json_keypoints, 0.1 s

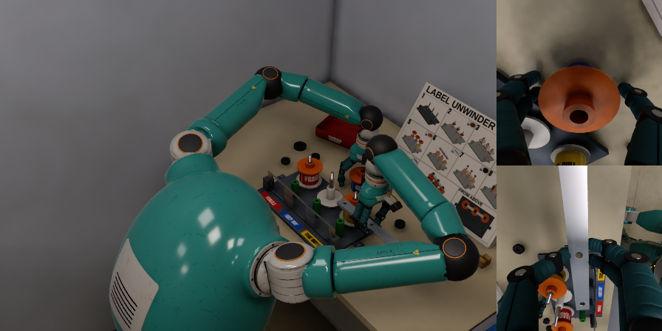R 388 -133 1001, 1 0 -100, -100 -5 -1, 17, tips 0 -18 144, 12 16 146, -12 17 146. L 574 118 874, 0 1 -100, 72 -70 -1, 100, tips 0 60 146, 12 -57 147, -12 -57 147. Base. Camera -437 -959 2104, 39 68 -63, 86 -51 -2
{"right": {"points": [386.8, -133.7, 1121.2, 406.2, -132.5, 1001.3, 369.1, -134.4, 1001.0], "thumb": [0.0, -17.9, 144.2], "index": [11.5, 16.3, 145.8], "middle": [-11.5, 16.5, 145.8]}, "left": {"points": [574.2, 117.4, 993.8, 616.7, 76.8, 873.3, 530.9, 160.0, 874.3], "thumb": [0.0, 59.9, 146.3], "index": [11.5, -56.7, 146.9], "middle": [-11.5, -56.6, 147.0]}, "base": [0.0, 0.0, 0.000]}

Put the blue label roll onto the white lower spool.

{"right": {"points": [386.8, -133.8, 1121.9, 398.8, -132.9, 1002.0, 376.6, -134.0, 1001.8], "thumb": [0.0, 15.7, 124.7], "index": [11.5, -11.7, 131.8], "middle": [-11.5, -11.7, 132.3]}, "left": {"points": [573.9, 116.8, 987.7, 611.3, 80.8, 867.3, 536.0, 154.5, 868.0], "thumb": [0.0, 54.5, 145.8], "index": [11.5, -45.7, 146.9], "middle": [-11.5, -45.7, 147.0]}, "base": [0.1, 0.0, 0.000]}
